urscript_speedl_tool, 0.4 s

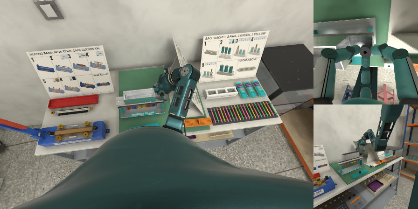R 31 660 410, -17 99 2, 87 16 -46, 17, tips 0 -21 151, 17 10 150, -9 5 150. Base. Head -7 62. Camera 824, 0 88 47, 100 0 0

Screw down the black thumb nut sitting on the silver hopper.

speedl(in_tool([-0.001, -0.001, 0.002, 0.08, 0.24, 1.48]), a=5)
rq_move(235)
set_thumb([0.000, 0.021, -0.013])
set_index([-0.025, -0.015, -0.025])
set_middle([0.022, -0.013, -0.024])
set_base([0.000, 0.000, 0.000])
set_head([0.00, 0.00])
